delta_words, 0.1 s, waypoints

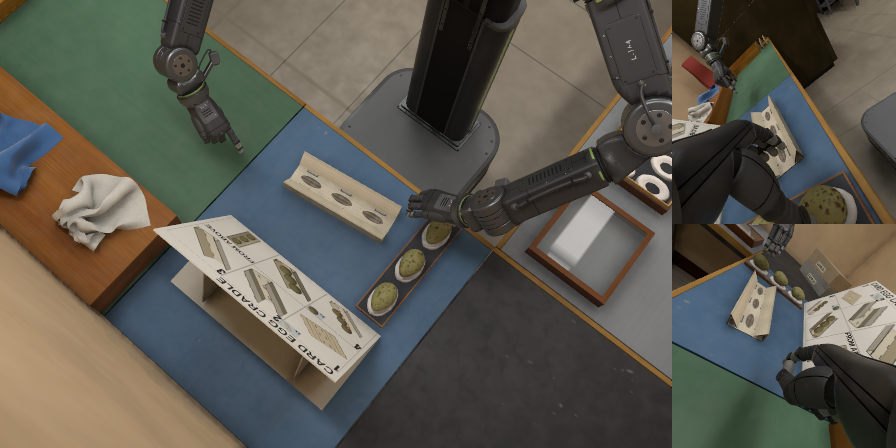R -236 1327 638, 0 100 0, 59 0 -81, 0, tips 27 66 79, 24 92 102, 5 34 54, -8 32 49, -18 31 46. L 212 1320 461, 0 100 0, 87 0 -50, 76, tips 13 5 104, 18 -83 105, 3 -84 105, -10 -84 102, -24 -84 88. Base. Camera 1419, 1 95 31, 100 -1 0

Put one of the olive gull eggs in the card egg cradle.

R away 1t500500499i500500500m500499500r500499501l500500500 L right 22 down 8 near 16 cw 9 close 1t500500500m500500500r500500500l500500500 B501500499
